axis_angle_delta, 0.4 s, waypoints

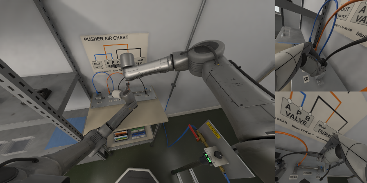R 740 85 255, 14 -1 -99, 98 -12 15, 0, tips 17 44 135, 18 55 135, 7 48 67, -11 46 60. L 738 215 81, 79 6 -61, 7 -100 0, 0, tips 17 -38 134, 18 -60 135, 7 -49 68, -12 -46 60. Base. Head 3 44. Camera 136 4 670, 72 4 -70, 5 -100 0

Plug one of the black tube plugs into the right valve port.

right position: 0.1 0.0 0.0; thumb: 0.2 1.5 -0.5; index: 0.3 -1.4 -0.5; middle: 0.0 0.0 0.0; ring: 0.0 0.0 0.0
left position: 0.0 0.1 -0.8; rotation: 0.10 0.99 0.13 0.6; gripper: 0.0; thumb: 0.4 -3.0 -1.3; index: 0.5 3.0 -1.5; middle: 0.0 0.1 0.0; ring: 0.0 0.0 0.0
base: 0.0 0.0 0.0
